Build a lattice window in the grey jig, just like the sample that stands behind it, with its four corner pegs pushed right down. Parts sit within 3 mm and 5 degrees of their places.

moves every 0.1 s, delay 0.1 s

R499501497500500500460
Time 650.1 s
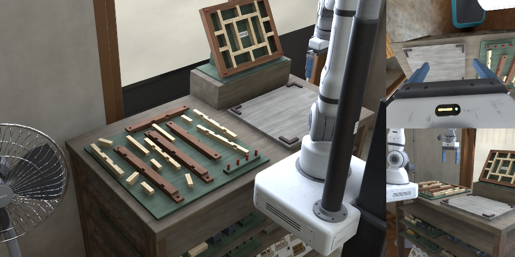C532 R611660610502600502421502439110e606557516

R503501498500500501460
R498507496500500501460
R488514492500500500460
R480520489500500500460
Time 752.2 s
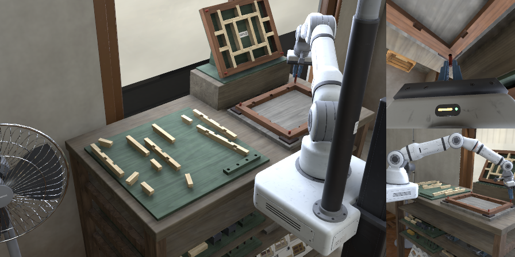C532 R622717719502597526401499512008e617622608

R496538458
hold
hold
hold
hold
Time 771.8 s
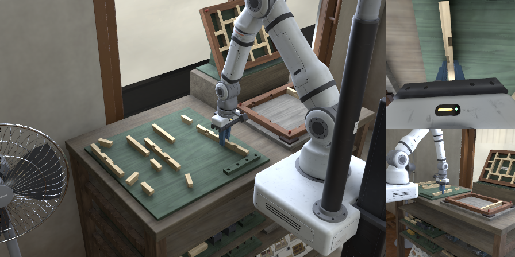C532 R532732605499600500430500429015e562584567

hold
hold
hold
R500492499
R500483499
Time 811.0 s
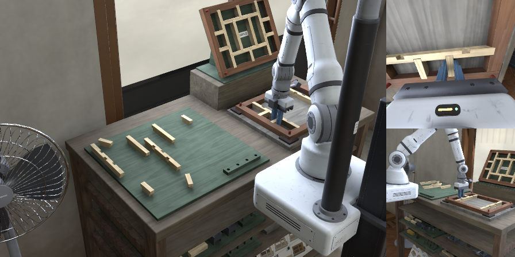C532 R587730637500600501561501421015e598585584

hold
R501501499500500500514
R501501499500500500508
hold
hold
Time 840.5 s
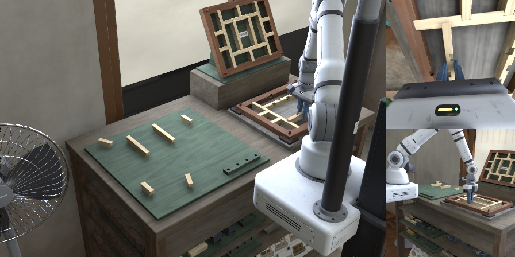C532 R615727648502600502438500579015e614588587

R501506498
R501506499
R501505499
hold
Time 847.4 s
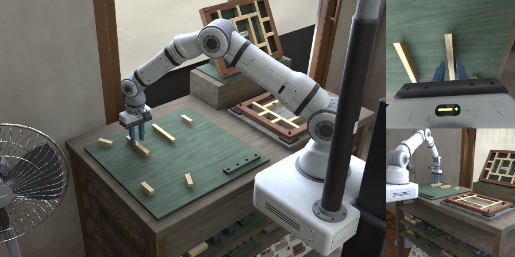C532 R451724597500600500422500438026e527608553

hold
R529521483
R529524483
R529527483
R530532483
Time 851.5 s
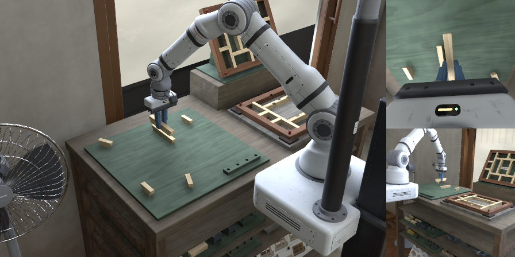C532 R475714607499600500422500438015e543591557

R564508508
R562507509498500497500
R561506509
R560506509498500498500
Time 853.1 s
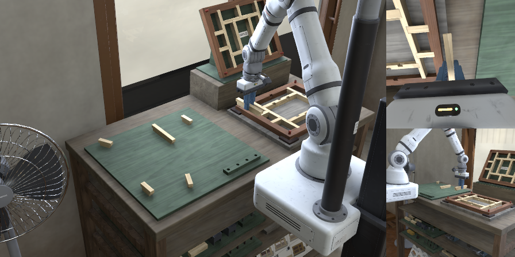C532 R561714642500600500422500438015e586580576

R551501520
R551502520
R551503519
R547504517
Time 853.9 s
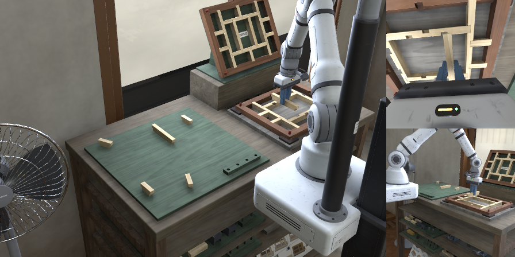C532 R598718657500600500422500438015e605586586

R503511499
R501505499
hold
hold
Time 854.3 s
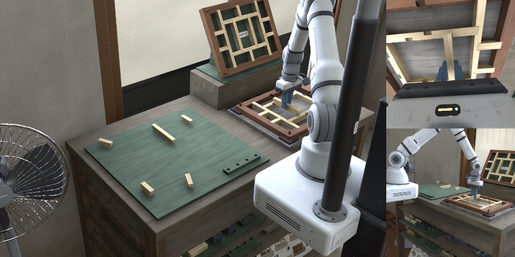C532 R600723658501600500422501438015e606589588

R501500499
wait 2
R501499500
hold
R501500499
hold
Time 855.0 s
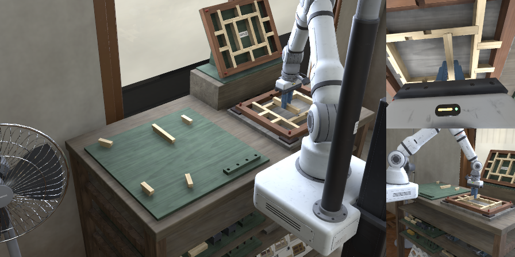C532 R600723658501600500422501438015e606589588

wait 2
R501501499
R501503499501500501500
R501504499
R501505499
R501506499501500501500
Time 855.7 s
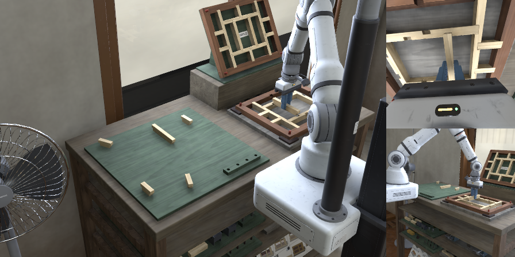C532 R599724658500600501422501438015e606589589

R501506500
R502505500501499502500
R502504499501499502500
R500503498501500501500
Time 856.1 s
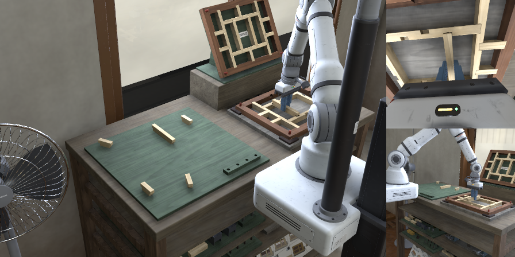C532 R599726658499600502422501438015e606591590

hold
R501502499
R503501499
R504501499
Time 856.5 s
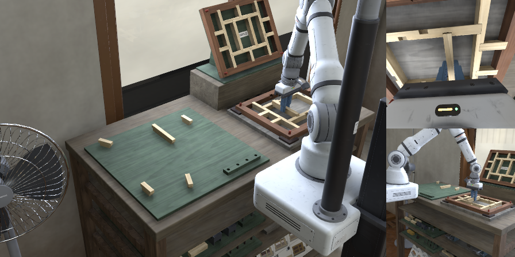C532 R599727658499600503422501438015e606591590

R502501498
R501502497499500500500
hold
R502501499499500500500
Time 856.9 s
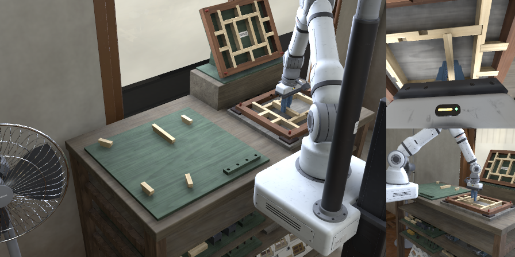C532 R600727658499600502422501438015e606591590

R502501499
hold
R501501499499499500500
hold
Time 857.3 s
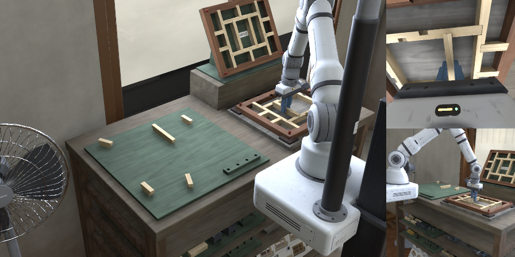C532 R600727658500600501421501438015e606591591

R501501499
hold
hold
R501501499
R501503499
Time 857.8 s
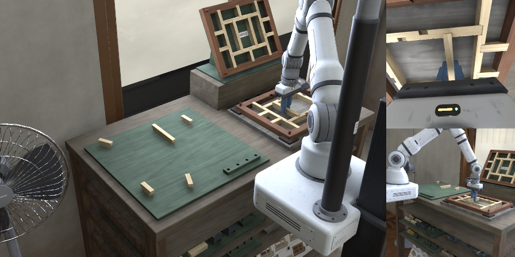C532 R600728658500600500422501438015e606592591

R501505499
R501506499
R501505499
hold
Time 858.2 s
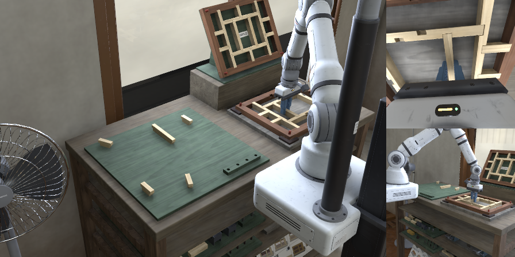C532 R600730658500600500422500438015e606593592

hold
R500500497500500500500
hold
hold
hold
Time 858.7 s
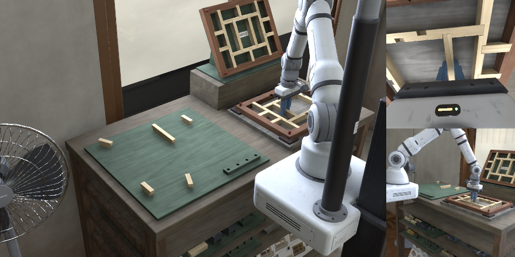C532 R600730658501600501421501438015e606593592

R501500498500499501514
R501500498500499501508
hold
hold
R501501499500500500500
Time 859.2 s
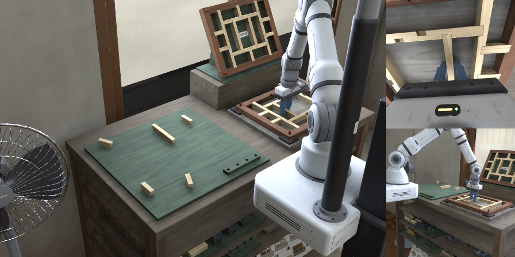C532 R599730657501600501422501438023e606593592

hold
R501500499
hold
hold
R501493500500500501503
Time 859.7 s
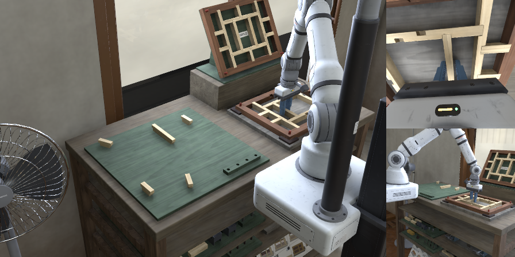C532 R599730657501600501422501438023e606593592

R501485501
R496476500
R488471498
R472472496500499501500
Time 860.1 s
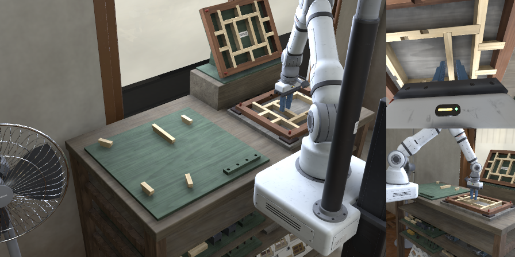C532 R599724658501600501422501438026e605590589

R458479493
R450488490499499501500
R448495488499499500500
R448500487499499500500
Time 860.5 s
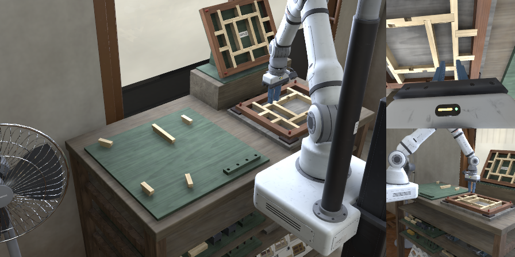C532 R583715656500600501422501437026e597584583

R448502485498499500500
R448504484
R449505482498499500500
R450506481
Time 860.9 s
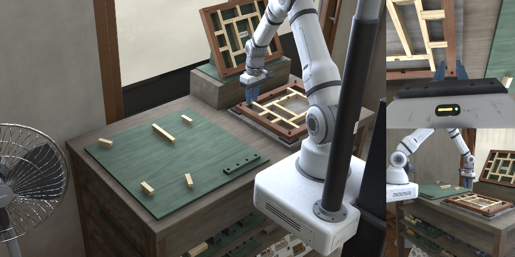C532 R560714652501600500423501436026e586584580

R452506480497499500500
R453507479497499499500
R454509477497499499500
R455510475496499498500
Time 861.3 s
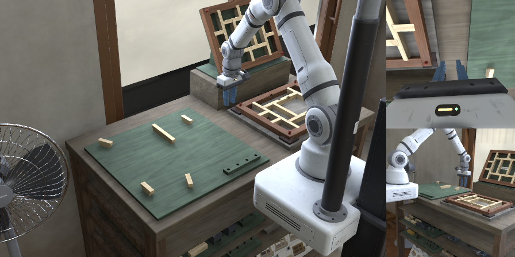C532 R537714649501600500424501435026e574586578

R457512474
R459515474496499498500
R462519472495499497500
R469523471
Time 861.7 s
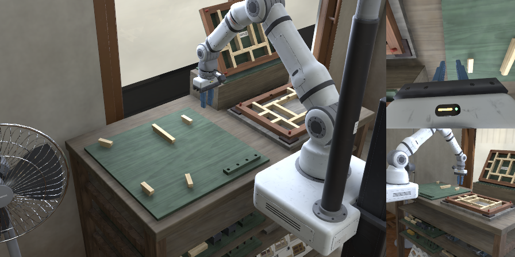C532 R514715646500600500425500434026e562591577

R479528471495499496500
R496534473
R510537475
R519534476
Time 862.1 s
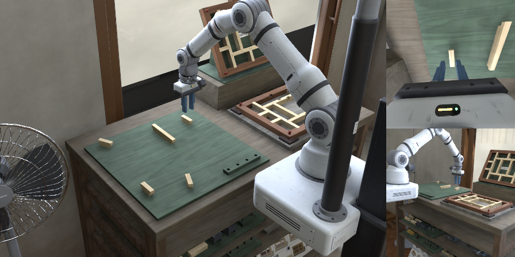C532 R497720643500600500426500433026e552600577

R521529475
hold
R521520474
hold
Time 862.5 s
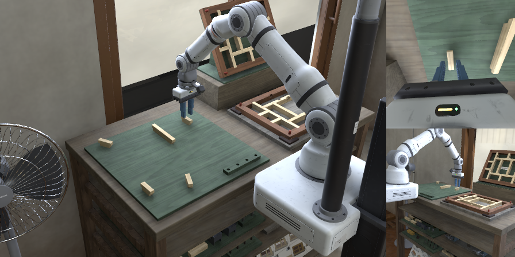C532 R496724643500600501426500433026e551602578

R521518474
R521518474
R521521474
R521526474
R521530474494501495500
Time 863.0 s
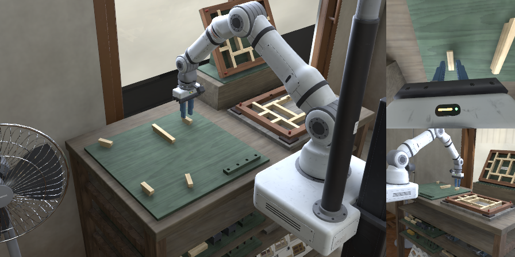C532 R496725643500600501425500433026e551602578

R522532473
R522531473
R522529473
R521524474
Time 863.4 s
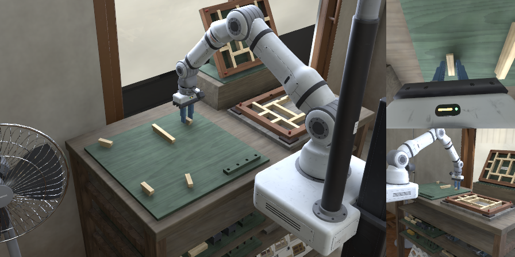C532 R497731643500600500425500434026e550605580

hold
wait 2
R522517473494500495474
hold
hold
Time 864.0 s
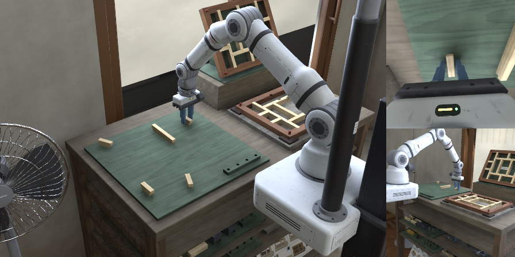C532 R497732643500600500425500434026e549607580

hold
hold
hold
hold
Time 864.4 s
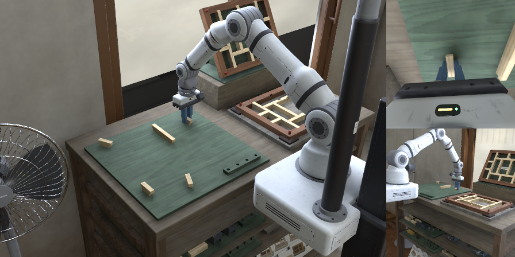C532 R497732643500600500425500434015e549606580

hold
R521510473
R522501474
R524490475
R530485476
R544485480495501495500
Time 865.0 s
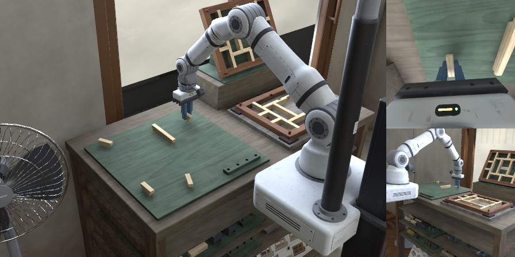C532 R497726644499600500425500434015e551603579

R559491484495501496500
R567499488
R568505491495501497500
R566509494
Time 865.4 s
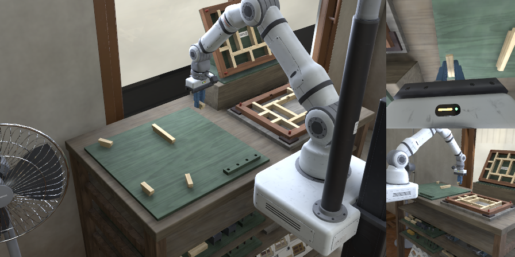C532 R512715647499600501424500435015e561592577

R564510497
R562510499496501498500
R561510501
R559509503
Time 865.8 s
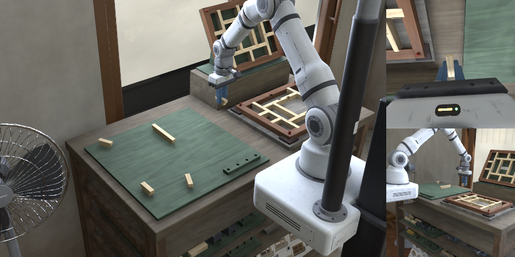C532 R535714654500600500423500436015e573589580

R558508505496501498500
R557508507497502499500
R556508509
R554508510
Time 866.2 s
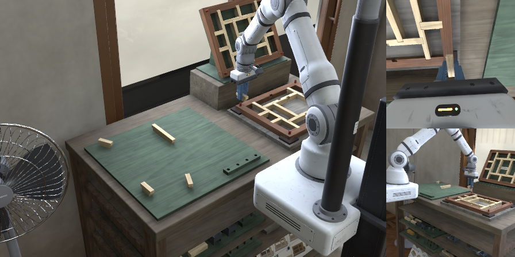C532 R556714662500600500422500437015e584589585

R553508512497501499500
R551510514497501500500
R549512513
R544514511497501500500
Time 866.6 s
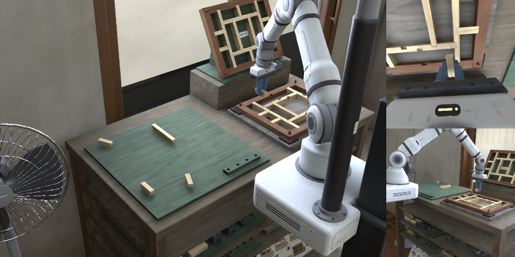C532 R577715673500600500421500438015e595593591

R537516507
R525521500
R515525493496500500500
R507525487
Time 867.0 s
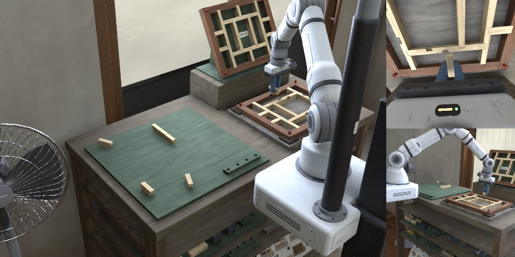C532 R592718683500600500421500439015e602600597

R504521484
hold
hold
hold
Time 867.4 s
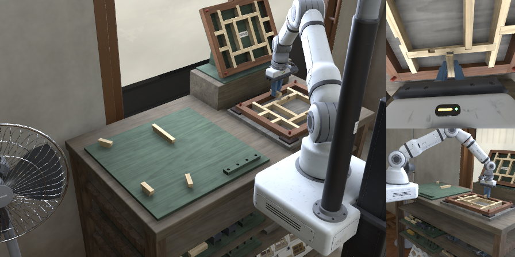C532 R594723684500600500421500439015e603604600

R501511481
hold
R500511480
hold
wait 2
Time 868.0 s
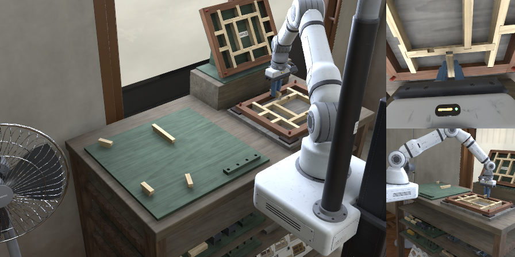C532 R593722684500600500421500439015e603604600

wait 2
R502512481
R502514481
R503517481495500499500
R503518480494500498500
R502518478492500498500
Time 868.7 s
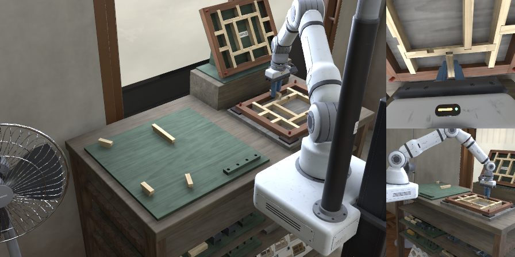C532 R593724684501600500421500439015e602605600

R503517477492500498500
R503517477492500498500
R503517476
R502516477
